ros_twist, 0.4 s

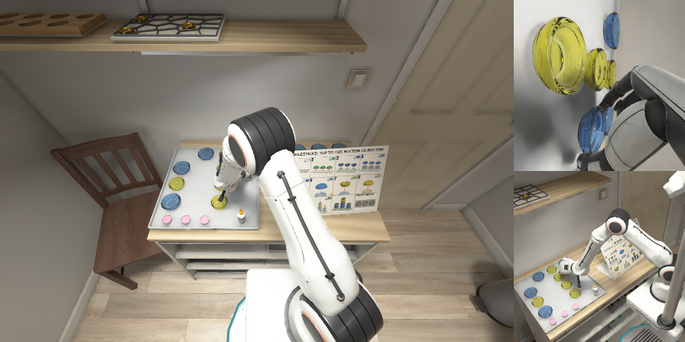R 694 222 35, 48 -55 -68, 76 65 0, 54, tips 22 14 176, 21 116 178, 9 62 91, -14 59 81, -30 58 73. Base. Head 0 50. Camera 19 158 828, 64 0 -77, 0 -100 0

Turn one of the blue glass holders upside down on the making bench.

twist: {linear: {x: 0.000, y: -0.002, z: 0.071}, angular: {x: 0.01, y: 0.00, z: -0.04}}
gripper: {position: 0.039}
thumb: {thumb_x: 0.000, thumb_y: 0.000, thumb_z: 0.000}
index: {index_x: 0.000, index_y: 0.000, index_z: 0.000}
middle: {middle_x: 0.000, middle_y: 0.003, middle_z: -0.003}
ring: {ring_x: -0.002, ring_y: 0.004, ring_z: -0.003}
little: {little_x: 0.000, little_y: 0.000, little_z: 0.000}
cmd_vel: {linear: {x: 0.000, y: 0.000}, angular: {z: 0.000}}
head: {pan: 0.00, tilt: 0.00}
